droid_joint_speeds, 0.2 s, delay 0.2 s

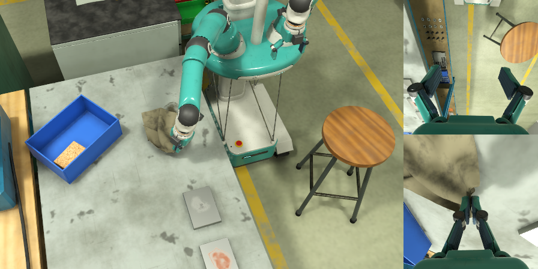R joints 23 52 39 -30 86 34, 555 -513 918, -14 -16 -98, 80 57 -21, 3. L joints -45 39 56 -14 99 44, 434 -64 1151, 0 0 -100, 0 100 0, 96. Torso joints 505. Camera 1357 -680 2222, -53 17 -83, 30 96 1

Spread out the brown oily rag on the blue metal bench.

[-0.15, -0.18, 0.55, -0.08, -0.25, 0.18, 0.97, 0.00, 0.00, 0.01, 0.00, 0.00, 0.00, 0.00, 0.000]
